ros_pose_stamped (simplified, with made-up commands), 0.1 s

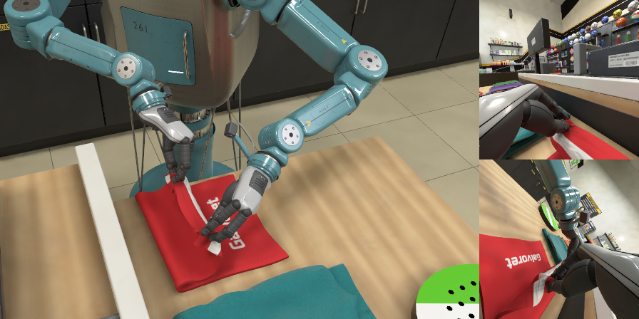R 510 239 883, 36 17 -92, 27 92 27, 0, tips 16 36 125, 21 51 126, 5 51 126. L 617 361 882, 54 -49 -69, -83 -45 -33, 0, tips 15 -38 125, 22 -51 126, 3 -49 126. Camera 1163 611 1561, -71 -26 -65, -38 93 4
right_pose: {position: {x: 0.5102, y: 0.2394, z: 0.8828}, orientation: {x: 0.158, y: 0.967, z: 0.113, w: 0.167}}
right_gripper: {position: 0.0004}
right_thumb: {thumb_x: 0.0163, thumb_y: 0.0358, thumb_z: 0.1252}
right_index: {index_x: 0.0215, index_y: 0.0510, index_z: 0.1259}
right_middle: {middle_x: 0.0048, middle_y: 0.0515, middle_z: 0.1262}
left_pose: {position: {x: 0.6170, y: 0.3606, z: 0.8824}, orientation: {x: 0.757, y: -0.521, z: 0.391, w: 0.051}}
left_gripper: {position: 0.0000}
left_thumb: {thumb_x: 0.0149, thumb_y: -0.0377, thumb_z: 0.1253}
left_index: {index_x: 0.0219, index_y: -0.0513, index_z: 0.1260}
left_middle: {middle_x: 0.0031, middle_y: -0.0486, middle_z: 0.1257}

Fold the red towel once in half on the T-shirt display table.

right_pose: {position: {x: 0.4840, y: 0.2632, z: 0.8605}, orientation: {x: 0.133, y: 0.967, z: 0.109, w: 0.187}}
right_gripper: {position: 0.0000}
right_thumb: {thumb_x: 0.0210, thumb_y: 0.0769, thumb_z: 0.1026}
right_index: {index_x: 0.0178, index_y: 0.0227, index_z: 0.1107}
right_middle: {middle_x: 0.0049, middle_y: 0.0372, middle_z: 0.1179}
left_pose: {position: {x: 0.5903, y: 0.3845, z: 0.8600}, orientation: {x: 0.746, y: -0.507, z: 0.428, w: 0.058}}
left_thumb: {thumb_x: 0.0202, thumb_y: -0.0797, thumb_z: 0.1028}
left_index: {index_x: 0.0179, index_y: -0.0237, index_z: 0.1114}
left_middle: {middle_x: 0.0055, middle_y: -0.0352, middle_z: 0.1177}
